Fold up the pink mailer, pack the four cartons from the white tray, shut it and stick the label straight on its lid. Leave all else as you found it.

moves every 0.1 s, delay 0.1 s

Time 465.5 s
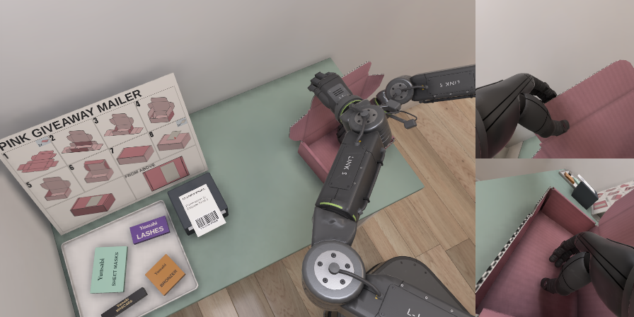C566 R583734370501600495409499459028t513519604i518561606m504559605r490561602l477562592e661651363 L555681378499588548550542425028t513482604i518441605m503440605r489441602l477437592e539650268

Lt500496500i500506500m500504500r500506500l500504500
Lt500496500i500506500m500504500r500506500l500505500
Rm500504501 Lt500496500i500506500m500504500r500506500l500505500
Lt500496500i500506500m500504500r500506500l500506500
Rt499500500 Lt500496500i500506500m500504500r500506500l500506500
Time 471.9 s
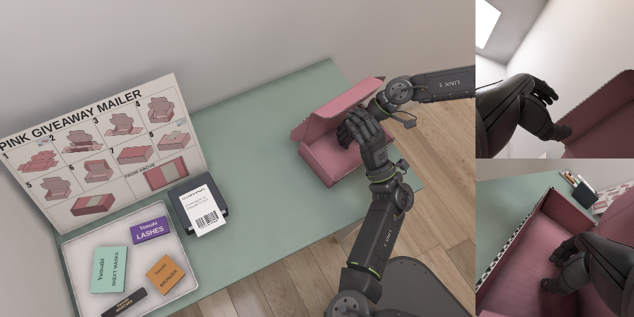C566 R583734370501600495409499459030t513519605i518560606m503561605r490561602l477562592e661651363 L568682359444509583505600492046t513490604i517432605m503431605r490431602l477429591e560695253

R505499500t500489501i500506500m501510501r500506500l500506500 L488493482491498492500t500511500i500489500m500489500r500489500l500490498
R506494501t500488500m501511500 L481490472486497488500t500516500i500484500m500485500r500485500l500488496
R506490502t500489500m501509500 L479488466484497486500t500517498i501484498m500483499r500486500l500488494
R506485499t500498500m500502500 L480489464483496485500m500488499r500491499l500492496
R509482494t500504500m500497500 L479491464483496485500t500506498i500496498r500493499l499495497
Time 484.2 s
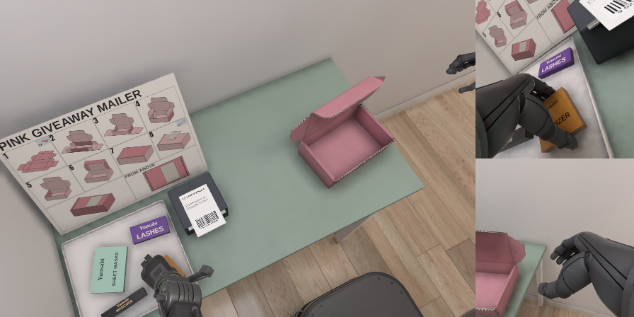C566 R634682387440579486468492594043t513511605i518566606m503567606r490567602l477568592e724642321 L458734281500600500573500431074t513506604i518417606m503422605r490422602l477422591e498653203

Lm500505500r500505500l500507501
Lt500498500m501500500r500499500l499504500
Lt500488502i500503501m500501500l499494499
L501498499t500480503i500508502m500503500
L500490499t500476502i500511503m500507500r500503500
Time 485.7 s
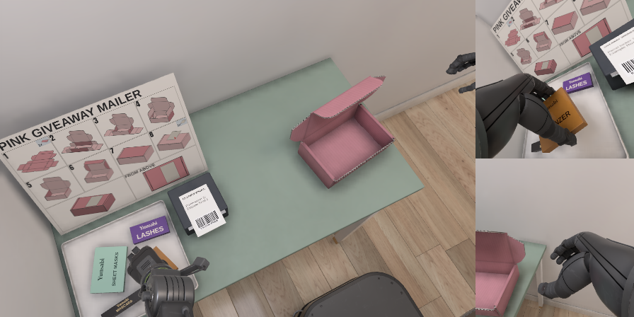C566 R634682387440579486468492594043t513511605i518566606m503567606r490567602l477568592e724642321 L457706281500600500573500431066t513501605i518421607m503424606r489424602l476422591e497634199

hold
L520498510500501500500
L540498522
L555498531500502500500t497482501i500503501m501510499
L559497533500502500500
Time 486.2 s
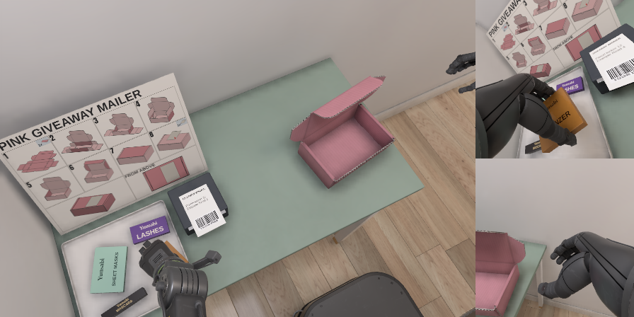C566 R634682387440579487468492594043t513511605i518566606m503567606r490567602l477568592e724642321 L465706285500600500572500431066t513501605i518421607m503424606r489424602l476422591e497635199

L559498533500503500500
L559499534500503500500e498543524
L558500534
L558500534500503500500
L558500533e504542540
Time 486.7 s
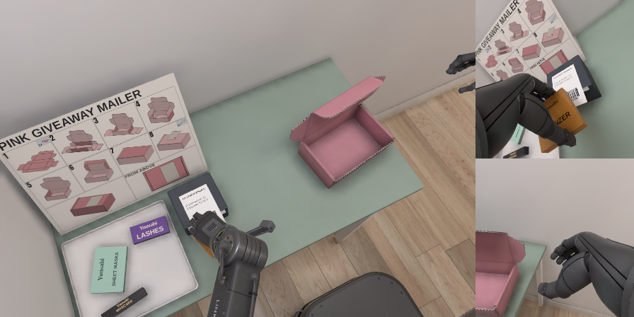C566 R634682387440579486468492594043t513511605i518566606m503567606r490567602l477568592e724642321 L491706301499600500570500428067t512502605i518421607m503424606r490424602l476422591e496652207

L559500533500503499500e503529546
L558499533501503499500e497503554
L557499533501503499500e492477562
L556499533500503500500e492460569
L555500532500503500500e499456573
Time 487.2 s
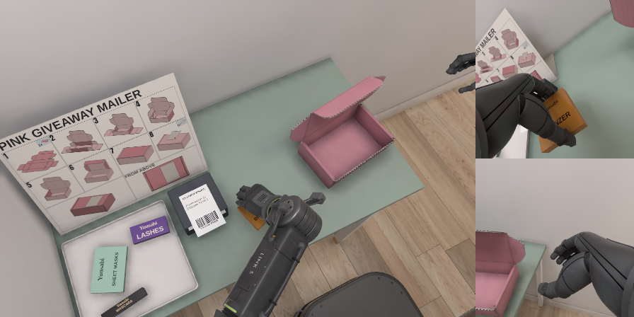C566 R634682387440579487468492594043t513511605i518566606m503567606r490567602l477568592e724642321 L517706316500600500567500425067t512502605i518421607m503424606r490424602l476422591e496661229

L553501534e509458576
L552502535500502500500e518467573
L551503537500502500500e527477570
L552504538500503499500e534479567
L554504539500503499500e540478564
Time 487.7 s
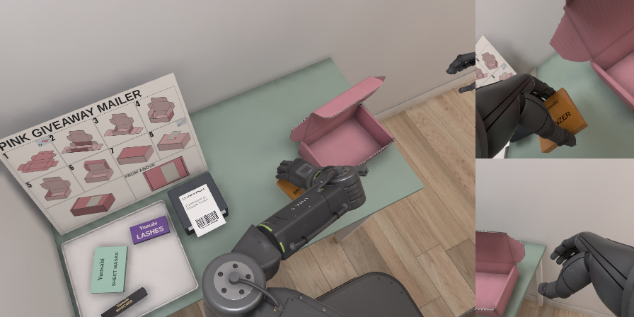C566 R635682387440579486468492594043t513511605i518566606m503567606r490567602l477568592e724641321 L541707333500600500564500423067t512502605i518421607m503424606r490424602l476422591e500645261

L554503538500503499500e548475562
L552503538500503500500e550480555
L551504538e551491546
L550505539501502500500e551504539
L551505541501503500500e553511534
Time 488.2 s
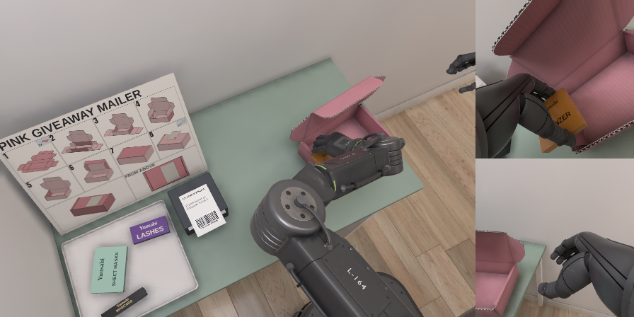C566 R635683387440579486468492594043t513511605i518566606m503567606r490567602l477568592e724641321 L564710351500600499561500421067t512502605i518421607m503424606r490424602l476422591e520636287

L550506542e554515529
L549507542501503499500e553522523
L542515539501503499500e550538516
L533524535t499482501i499503501e546548508
L519532523501502500500e536549501
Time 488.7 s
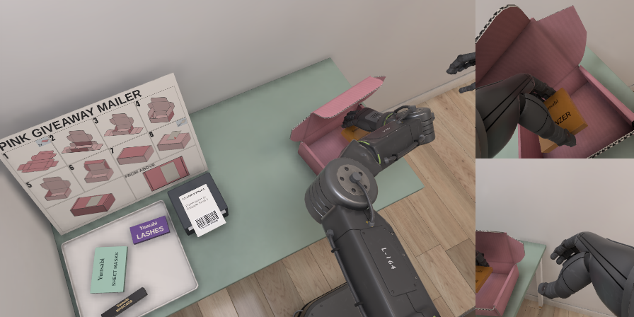C566 R635683387440578486468492594043t513511605i518566606m503567606r490567602l477568592e724642321 L585714370500600499558499418067t512502605i518421607m503424606r490424602l476422591e544644300

L507534510e521541495
L500533501e513535493
L498531499e511531492
L498526498e510526493
L499519498e508519494
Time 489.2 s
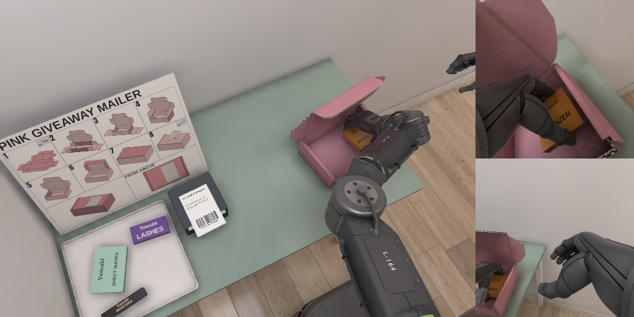C566 R635682387440579486468492594043t513511605i518566606m503567606r490567602l477568592e724641321 L589728374500600499557500418066t513501605i517421607m503424606r490424602l476422591e554661299

L498513498e505514495
L499510498e506512496
hold
L499503499
hold
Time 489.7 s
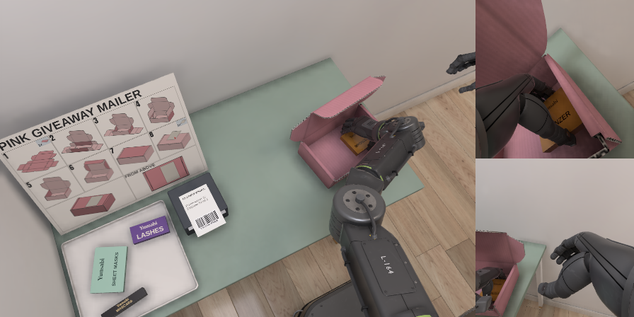C566 R635682387440579486468492594043t513511605i518566606m503567606r490567602l477568592e724641321 L589733374500600500557500418066t513501605i517421607m503424606r490424602l476422591e557667297

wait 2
L500500498t499491501i500501500m501506499r500503500
L500500497t500499500i500501500m500501500r500501500
Lt500501500i500499500m500499500r500499500l500499500
Lt500501500i500498500m500498500r500498500l500498499
Lt500501500i500498499m500498500r500498500l500497499
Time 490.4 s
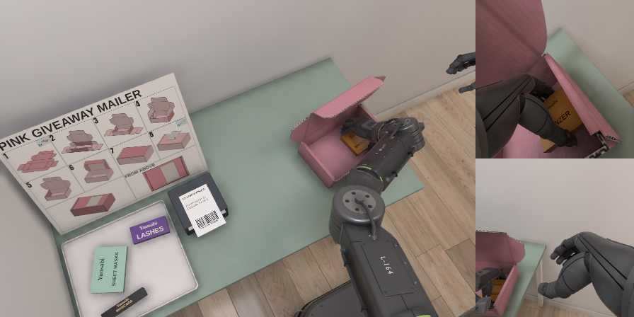C566 R635683387440578486468492594043t513511605i518566606m503567606r490567602l477568592e724641321 L589734374500600500557500418070t513504605i517420607m503422606r489423602l477422591e557668297

L500499498t500502500i500498499m500498500r500497500
Li500497499m500498501l499497499
Li500496498m500498500l500498499
Li500496498
Li500496498
Li500496497
L499499498i500495497
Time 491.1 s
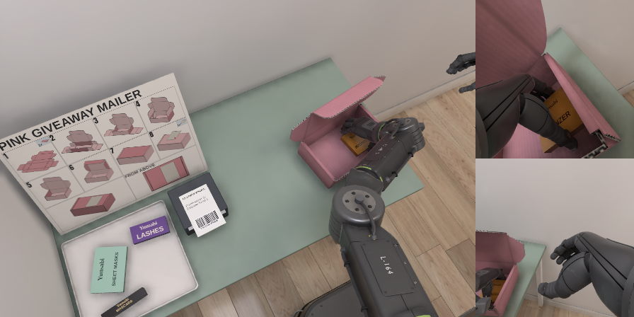C566 R635682387440578486468492594043t513511605i518566606m503567606r490567602l477568592e724641321 L589734374500600500557500418075t513506605i517419606m503419606r489419602l477420590e557668297

L498499498i500497499m500497500r500497500l499496498
Lt500501500m500494500r500493500l499494497
Lt500502500i501500501
Lr500496500l500496498
hold
